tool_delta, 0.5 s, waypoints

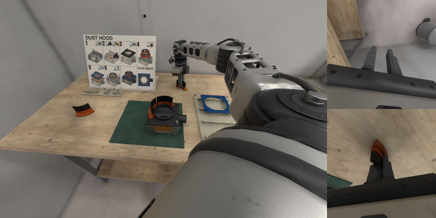R 114 377 598, 13 98 -11, 64 0 76, 9. L -403 253 -30, 0 100 0, -42 0 -91, 24. Base. Head -44 45. Camera 401, 0 71 71, 100 0 0

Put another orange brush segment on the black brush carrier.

R487483467501500508491 L500500500500500500500 B500500500
